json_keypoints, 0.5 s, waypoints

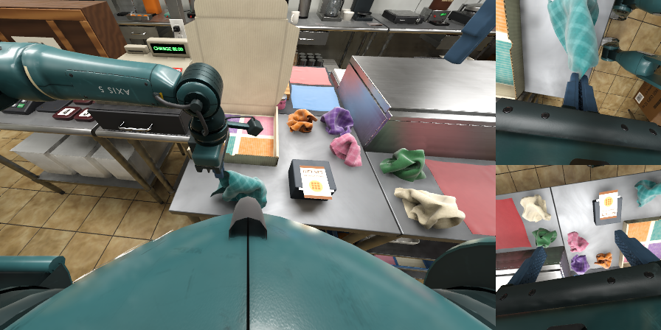R 349 -331 417, 0 0 -100, 0 100 0, 110. L 344 71 158, 0 0 -100, -99 10 0, 2. Base. Head 0 52. Camera 104 0 494, 62 0 -79, 0 -100 0
{"right": {"points": [348.7, -330.5, 537.2, 348.7, -395.5, 417.2, 348.7, -265.5, 417.2]}, "left": {"points": [344.1, 70.5, 278.0, 333.1, 71.9, 158.0, 355.5, 69.7, 158.0]}, "base": [0.0, 0.0, 0.000], "head": [0.001, 0.908]}

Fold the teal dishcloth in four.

{"right": {"points": [348.7, -330.6, 537.0, 348.7, -395.6, 417.0, 348.7, -265.6, 417.0]}, "left": {"points": [356.7, 71.3, 348.7, 346.9, 72.9, 228.7, 366.8, 70.9, 228.7]}, "base": [-0.2, 0.0, 0.000], "head": [-0.002, 0.906]}
